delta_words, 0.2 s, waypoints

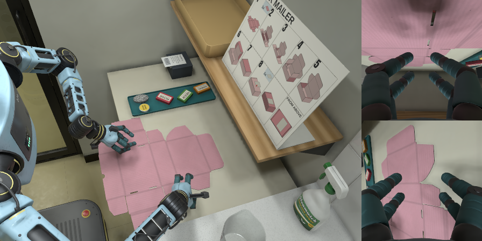R 80 998 496, 25 73 63, 18 60 -78, 60, tips 19 -38 131, 19 38 131, -19 38 131, -19 -38 131. L -151 1028 711, 69 69 22, -30 0 95, 25, tips 19 21 131, 19 -21 131, -19 -20 131, -19 20 131. Base. Camera 1906, 4 78 63, 100 -6 0

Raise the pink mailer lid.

R right 30 down 10 away 13 tipaway 15 cw 4 tipleft 3 open 1t500501500i500500500m500500500r500500500 L left 17 down 11 near 59 tipaway 2 tipright 6 open 1i500500500m500500500r500500500 B500500501
